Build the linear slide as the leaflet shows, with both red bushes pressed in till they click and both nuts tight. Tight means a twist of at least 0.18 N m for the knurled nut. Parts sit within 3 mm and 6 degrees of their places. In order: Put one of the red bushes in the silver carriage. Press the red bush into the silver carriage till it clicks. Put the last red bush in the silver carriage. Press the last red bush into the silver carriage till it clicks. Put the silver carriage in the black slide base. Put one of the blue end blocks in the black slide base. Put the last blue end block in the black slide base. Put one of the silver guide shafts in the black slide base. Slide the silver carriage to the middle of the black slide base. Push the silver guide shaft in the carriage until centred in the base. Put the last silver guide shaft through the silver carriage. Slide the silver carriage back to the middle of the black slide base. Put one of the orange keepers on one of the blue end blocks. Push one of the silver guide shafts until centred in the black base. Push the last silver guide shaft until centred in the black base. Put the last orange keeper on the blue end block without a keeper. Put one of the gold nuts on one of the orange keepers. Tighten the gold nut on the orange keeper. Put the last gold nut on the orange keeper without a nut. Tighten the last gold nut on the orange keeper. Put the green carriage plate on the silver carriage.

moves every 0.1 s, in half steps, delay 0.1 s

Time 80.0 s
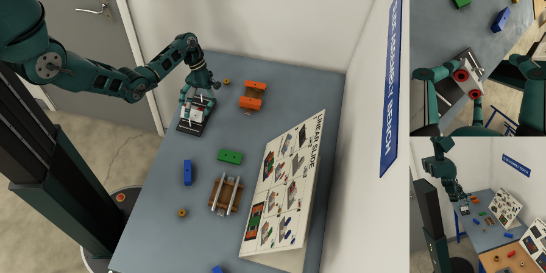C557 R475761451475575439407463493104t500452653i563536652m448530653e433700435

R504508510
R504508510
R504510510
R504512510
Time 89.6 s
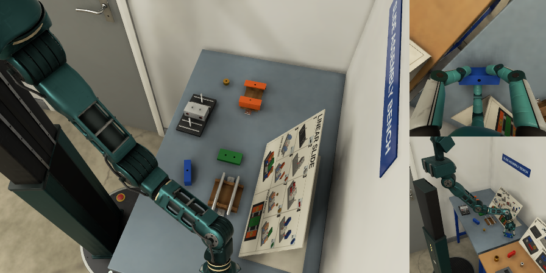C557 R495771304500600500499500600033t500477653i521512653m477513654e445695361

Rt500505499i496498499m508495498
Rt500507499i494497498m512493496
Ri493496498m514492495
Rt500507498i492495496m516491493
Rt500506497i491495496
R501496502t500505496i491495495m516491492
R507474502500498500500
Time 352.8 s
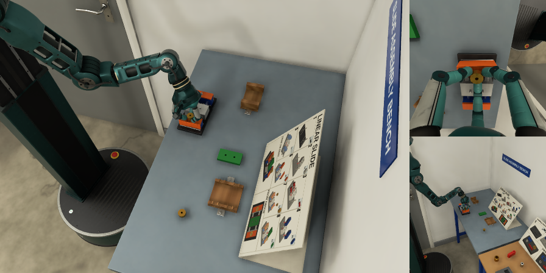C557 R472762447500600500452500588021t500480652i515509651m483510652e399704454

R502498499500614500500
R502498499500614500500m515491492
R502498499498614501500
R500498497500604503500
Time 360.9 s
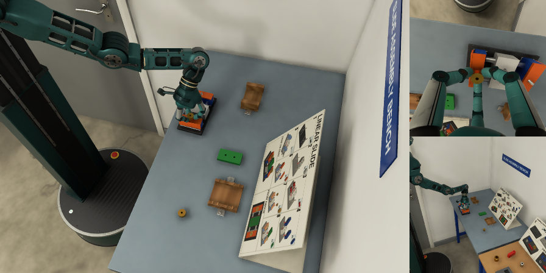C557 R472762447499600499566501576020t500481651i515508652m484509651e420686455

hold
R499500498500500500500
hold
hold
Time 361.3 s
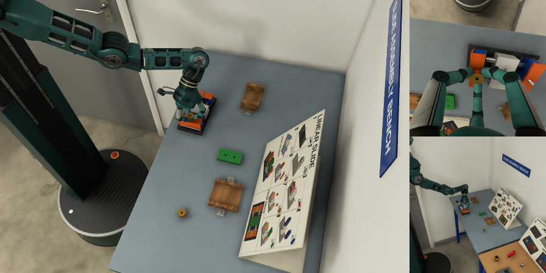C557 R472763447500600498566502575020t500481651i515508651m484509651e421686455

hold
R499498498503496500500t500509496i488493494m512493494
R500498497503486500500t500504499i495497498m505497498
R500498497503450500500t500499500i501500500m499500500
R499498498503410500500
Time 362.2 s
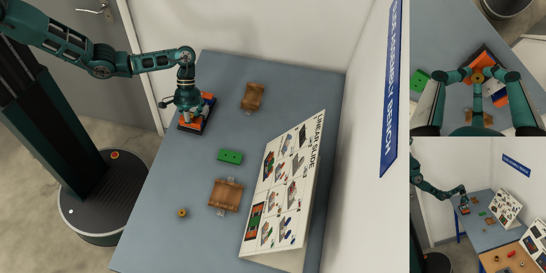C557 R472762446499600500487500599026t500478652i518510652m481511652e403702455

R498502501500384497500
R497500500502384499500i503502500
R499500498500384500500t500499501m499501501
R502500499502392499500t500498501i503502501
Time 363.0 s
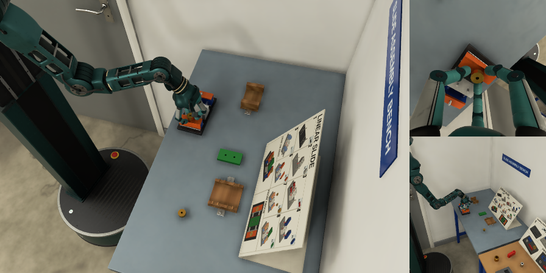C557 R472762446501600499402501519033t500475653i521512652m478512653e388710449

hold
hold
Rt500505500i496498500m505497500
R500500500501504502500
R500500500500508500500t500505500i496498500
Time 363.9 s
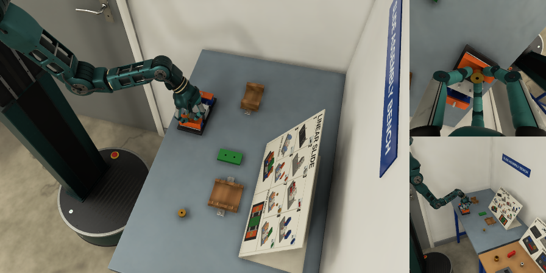C557 R472762447500600500407500537024t500479653i517510652m483510653e389709450

R500500500498614501500t500508497i493496497m508496496
R500498500498614501500t500508496i492495496m509495495
R500498500498614501500t500510496i490494495m511494494
R500500500500612500500t500511495i489493494m512493493
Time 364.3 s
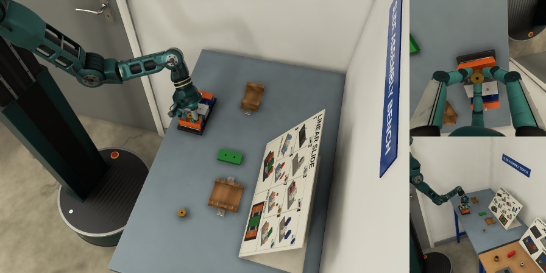C557 R472762447500600500471500596021t500481652i516509651m484509652e403701455

R500498500500612500500t500512495i487492493m514492492
R499498498500612500500
R499498498498606501500
R499498498500568503500
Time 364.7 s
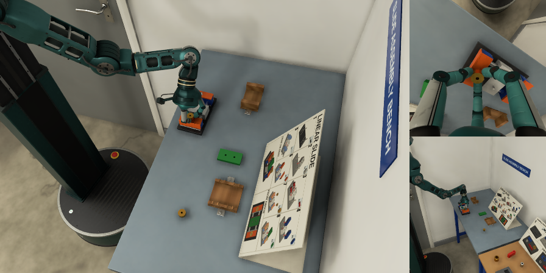C557 R472762447500600500549500587020t500481652i515509651m484509651e418689455

R499498498501528502500
Rt500507497i492495496m509495496
R497498500500500500500
Rt500505498i494496497m507496497
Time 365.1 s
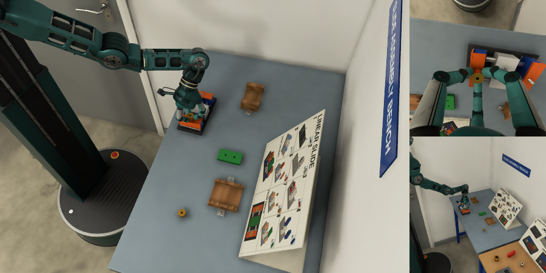C557 R472762447500600500566500575020t500481652i516509651m484509652e421686454

R499498498500496500500t500502499i498499499m503498499
R499498498500486500500t500499500i501500500m500500499
R499500498500450500500t500499500m499500500
R500500500500410500500t500498500i501501500m499501500
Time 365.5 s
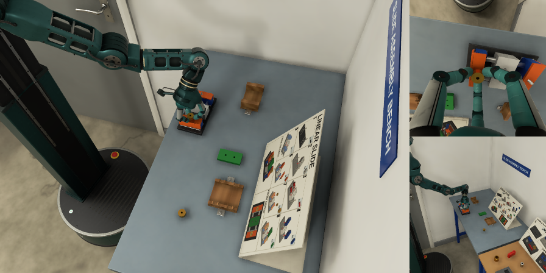C557 R472762447499600500560500580023t500480652i517510652m483510652e418689455

R498500501500388500500t500498500i501501500m498501500
R497500500499384498500t500497499i502501499m497501499
R497500500499384498500t500498500i502501500m497501500
R499500498500386500500t500498500i502501500
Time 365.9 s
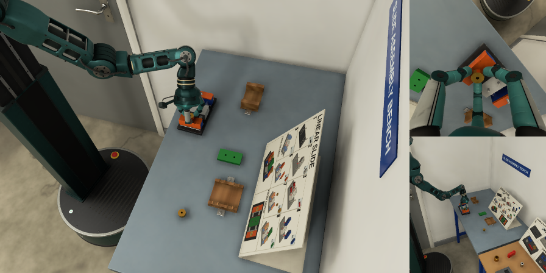C557 R472762447499600500486500599028t500477652i519511651m481511651e403702455

R500500500500386500500t500498501i502501501m498501501
R499500498502384499500i502501501
R499502498502384499500
R499500498502392499500m499501500
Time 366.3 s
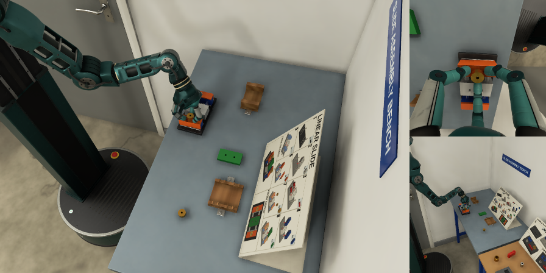C557 R472762447499600500418500557032t500475653i521512652m479512652e391708451

R502500499500430497500
hold
hold
hold
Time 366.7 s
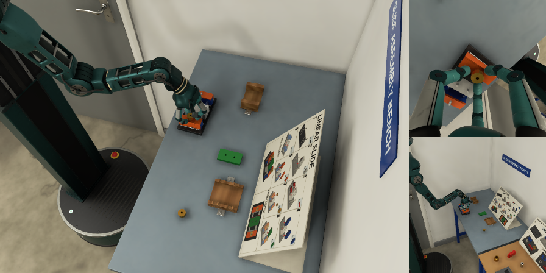C557 R472762446501600499402501519033t500475653i521512652m478513652e388710449

hold
hold
R498500501
R498500501
R498500501
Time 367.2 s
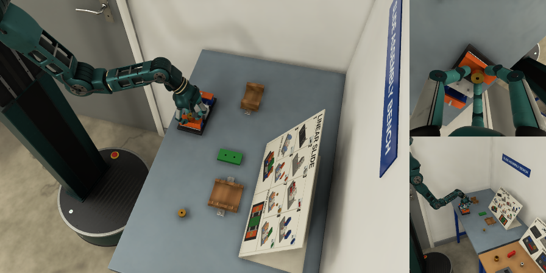C557 R472762447501600500402501520033t500475653i521512652m478513652e388710449

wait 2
Rt500505500i496498500m504498500
hold
Rt500505500i496498500m504498500
Rt500505500i496498500m504498500
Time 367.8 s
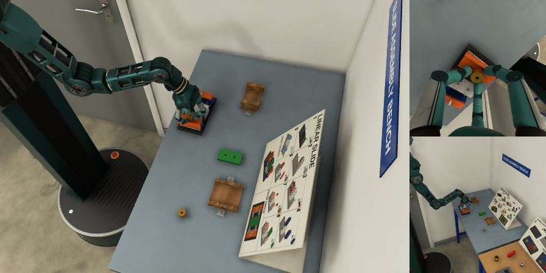C557 R472762447500600500402501520028t500478653i519511652m480511652e388710449

Rt500500499i496498500m504498500
Rt500500499i496497500m504498500
R498500501500502500500t500507497i494496497m506497497
R500500500500508500500t500519492i481489488m518489489
R500500500500530500500t500528485i470483477m529483478
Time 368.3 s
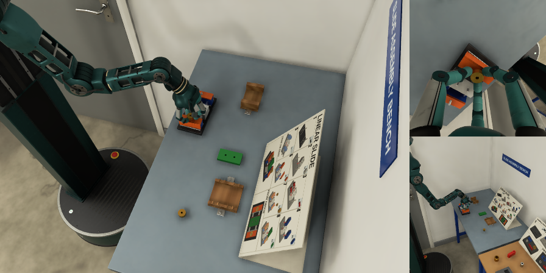C557 R472762447501600500402501521021t500480652i516509653m484509652e388710449

R500500500501564502500t500530483i467481474m532481475
R498498501500590500500t500529483
R498498501498600501500i468481475
R498498501498600501500
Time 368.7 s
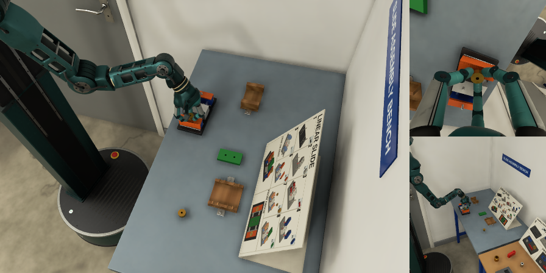C557 R472762447500600500417500556018t500482652i515508652m485509652e391708452

R498498501500600500500
R500498500500600500500
R500498500500600500500
R500498500500600500500
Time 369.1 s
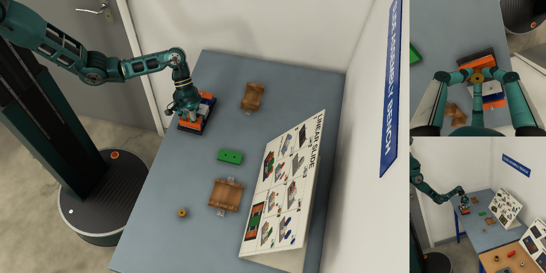C557 R472762447500600500483500599018t500482652i515509652m485509652e405700456

R500498500501600502500
R499498498501580502500
R499498498498542501500
R498500501500500500500
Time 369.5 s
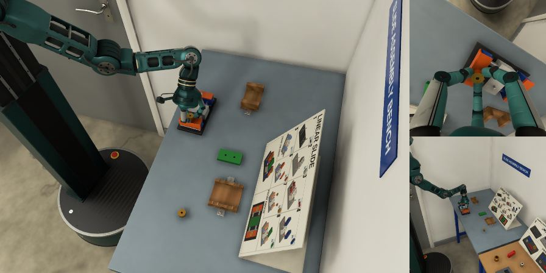C557 R472762447500600500542500591019t500482652i515509652m485509652e415692456

hold
hold
hold
hold
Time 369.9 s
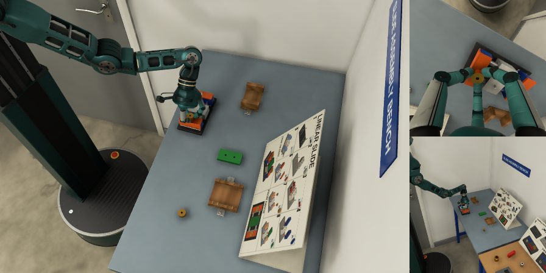C557 R472762447500600500538500593018t500482652i515509652m485509652e414692456

R500500500500504500500
R499498498500512500500
R499498498500520500500
R500500500500524500500
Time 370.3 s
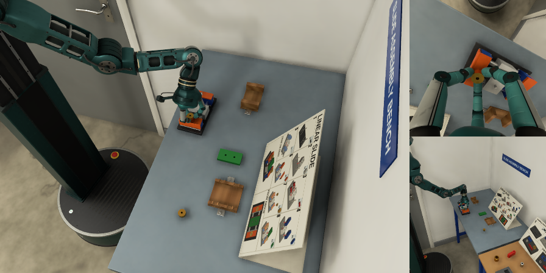C557 R472762447500600500542500591019t500482652i515509652m485509652e415691455

R500500500500526500500
R497498500502528499500
R499498498500526500500
R500500500500518500500
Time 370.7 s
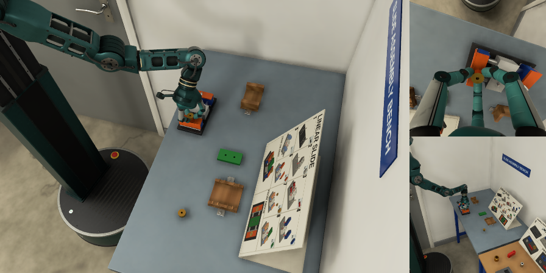C557 R472762447500600500556500583019t500482652i515508652m484509652e418688455

R500500500500510500500
R500498497t500528484i470482476m533480474
hold
hold
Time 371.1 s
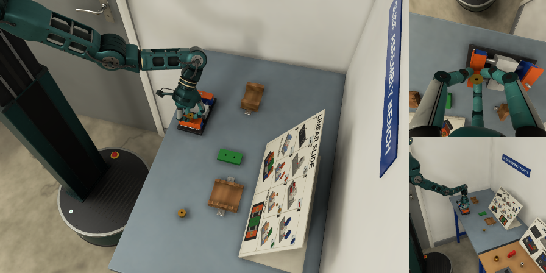C557 R471762447500600500560500580018t500482652i513508651m483510652e419688455

Rt500521489i477486484m526484482
Rt500508497i492495496m510494496
R503496495t500499500i501500500m500500501
R503494495t500499500m499500500
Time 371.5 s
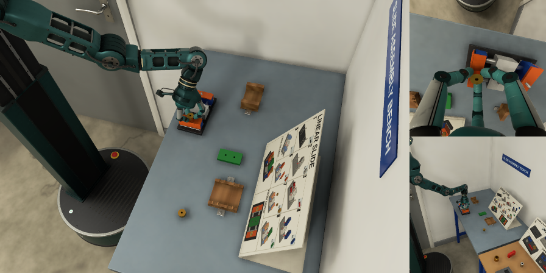C557 R471762447500600500561500579021t500481653i514508652m482510653e419688455

R502490496t500498499i501501499m499501499
R502484499t500498499i500500499m499501499
R502478499t500494500i504502499m496502500
R500476500t500489500i510506499m491505500
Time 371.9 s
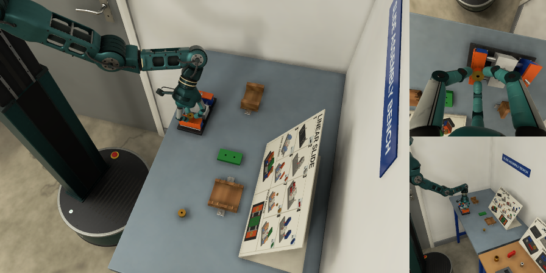C557 R472759446500600500561500579027t500478652i517510652m480512652e418689455

R500480500t500489500i513507500m491505500
R500488500i509505501
Rt500497500
R500500500
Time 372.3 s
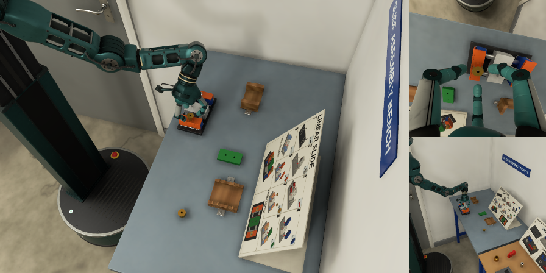C557 R472756446500600500561500579049t500467652i529517652m471516652e418689455

hold
hold
R497496500501488510500
R497494500502476517500
R498492501503470519500
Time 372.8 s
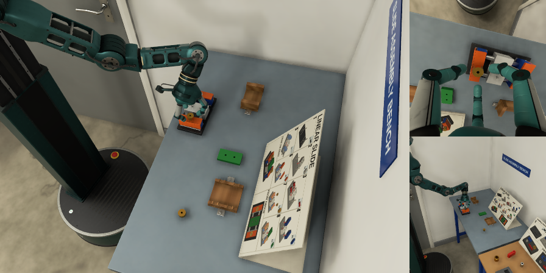C557 R471756446494600500555503584050t500467652i529517653m471517652e420686455

R496492501502468514500
R494490500502466509500
R491490502504464502500
R490490501504464499500
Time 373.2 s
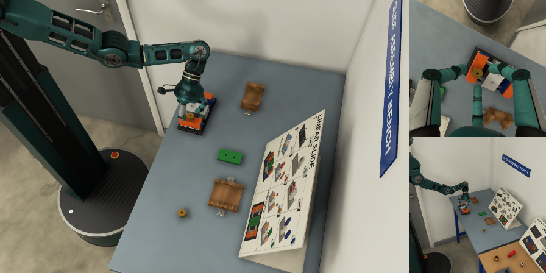C557 R470754447487599500533504594050t500467652i529517653m471517652e419688456

R487490501504464499500
R490490501503464497500
R489490502505464496500
R484488500503464495500
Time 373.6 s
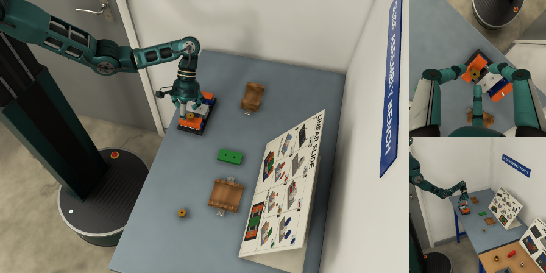C557 R468752447489599500507501600050t500467652i529517653m471517652e410696456

R473484502503466495500
R444478506503468492500
R414480508503470492500
R400502507502470493500
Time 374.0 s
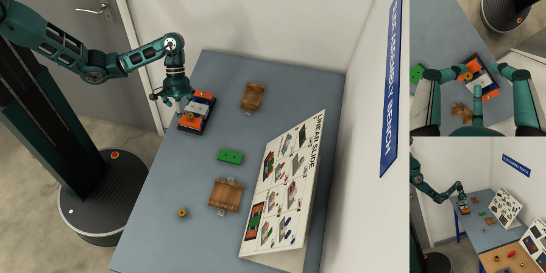C557 R458748448494600500483499599050t500467652i529517653m471517652e395706455

R403530507502470493500
R419554507500478494500
R436566505500488494500
R459566504500504497500
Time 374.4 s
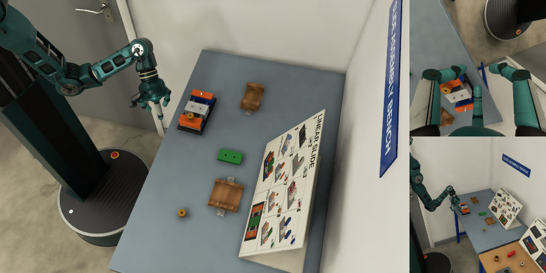C557 R440757449499600500468500595050t500467652i529517653m471517652e373714453

R473556502500516497500
R487532501500514500500
R494512500500506500500
hold
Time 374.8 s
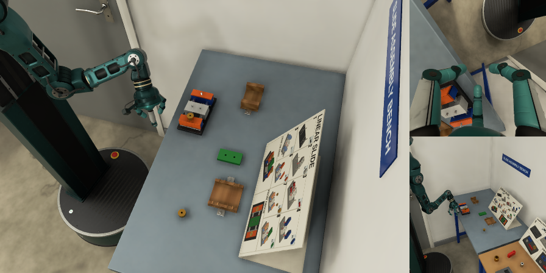C557 R437764449500600500475500597050t500467652i529517653m471517652e369715452

hold
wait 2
R501500502
R503500500
hold
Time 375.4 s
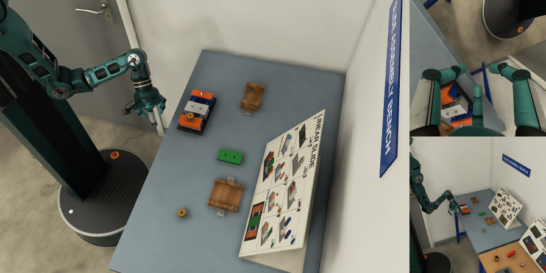C557 R437764449500600500475500597050t500467652i529517653m471517652e369715452

hold
hold
B503500497
B512500487
B525499471
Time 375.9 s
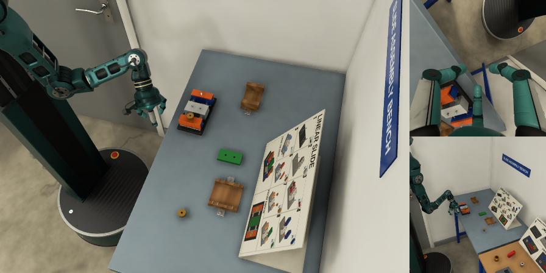C557 R438764449500600500476500597050t500467652i529517653m471517652e370715451

B538499456
B548498444
B557497435
R503502495 B562496427
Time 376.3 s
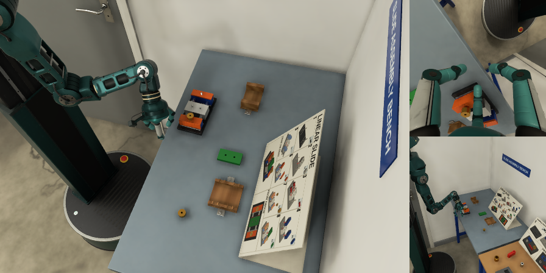C557 R447764431500600500486500599050t500467652i529517653m471517652e380715441

B566495424
B565495425
R496498498 B563496429
B556497437
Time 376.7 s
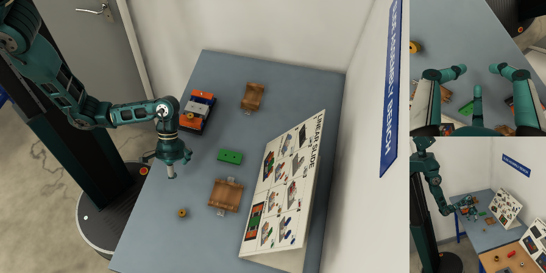C557 R461765387500600500511500599050t500467652i529517653m471517652e400715410

B548497445
B536498458
B524499473
R497496508 B511499489
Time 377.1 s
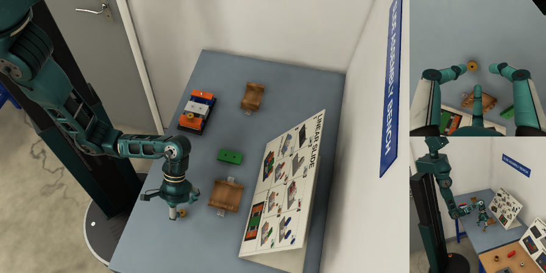C557 R465765358500600501525500597050t500467652i529517653m471517652e406715394

hold
hold
hold
hold
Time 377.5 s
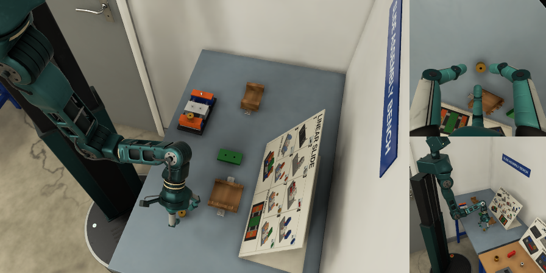C557 R465764357500600500526500597050t500467652i529517653m471517652e407715393

R502502496
hold
hold
hold
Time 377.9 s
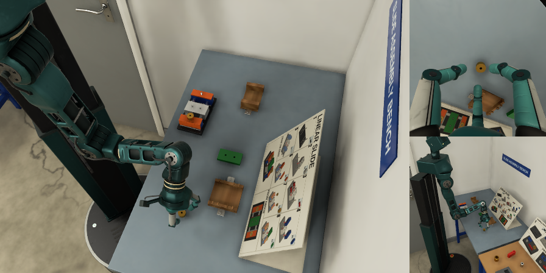C557 R465765357500600500526500597050t500467652i529517653m471517652e407715393

R501504507
R502508511500498500500
R502508509
hold
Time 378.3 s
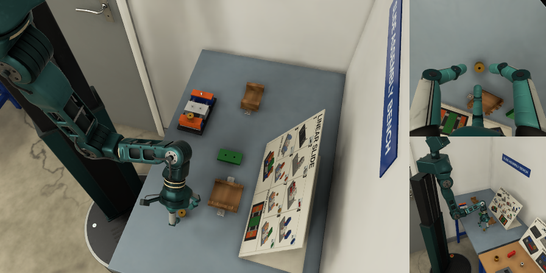C557 R465765358500600500525500597050t500467652i529517653m471517652e406715393

hold
hold
hold
R500520500
R500540500
